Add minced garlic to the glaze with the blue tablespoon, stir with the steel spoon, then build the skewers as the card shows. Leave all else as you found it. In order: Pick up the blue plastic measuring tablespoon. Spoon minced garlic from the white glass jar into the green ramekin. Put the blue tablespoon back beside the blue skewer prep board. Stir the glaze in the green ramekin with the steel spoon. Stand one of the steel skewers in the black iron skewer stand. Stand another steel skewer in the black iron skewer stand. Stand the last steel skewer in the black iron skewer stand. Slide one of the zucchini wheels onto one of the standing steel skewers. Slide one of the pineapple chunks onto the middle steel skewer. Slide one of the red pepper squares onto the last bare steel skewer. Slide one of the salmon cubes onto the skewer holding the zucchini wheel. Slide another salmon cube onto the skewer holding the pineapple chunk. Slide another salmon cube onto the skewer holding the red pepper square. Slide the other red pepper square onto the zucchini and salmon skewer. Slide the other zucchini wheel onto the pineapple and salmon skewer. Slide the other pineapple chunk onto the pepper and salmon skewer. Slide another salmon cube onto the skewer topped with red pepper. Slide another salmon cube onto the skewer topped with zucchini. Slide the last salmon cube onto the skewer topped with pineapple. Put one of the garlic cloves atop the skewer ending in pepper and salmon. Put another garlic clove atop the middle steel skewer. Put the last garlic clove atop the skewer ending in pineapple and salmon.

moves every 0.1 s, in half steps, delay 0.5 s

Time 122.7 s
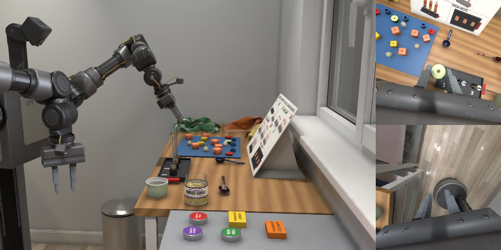C513 R413612516500600500411500455032e378523470 L494589655553585500499500400034e444515711

hold
hold
hold
L498510499
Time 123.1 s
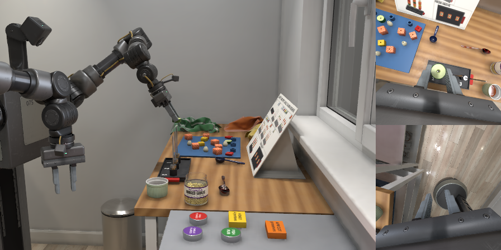C513 R413612516500600500411500455032e378523469 L490586641553585496492501400034e446509701

L497522500
L499528502
L500530500
L500542500
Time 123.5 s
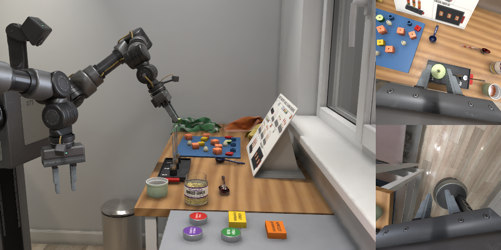C513 R413612516500600500411500455032e378523469 L490586642553585496492500400034e446509701

L500558500
L500572500e527536489
L500582500e531542484
L500586500e534548484
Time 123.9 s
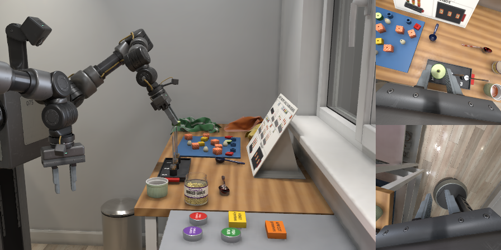C513 R413612516500600500411500455032e378523469 L490591641553585496492500400034e449512700

L500580500e533550486
L498560499e525542492
L498536499e514524496
L499516502e505510497
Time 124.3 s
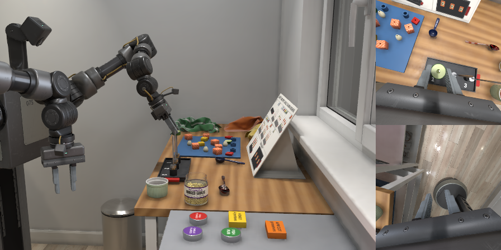C513 R413612516500600500411500455032e378523469 L490603641553585496492500400034e454519698

hold
hold
hold
L500500500500500500515
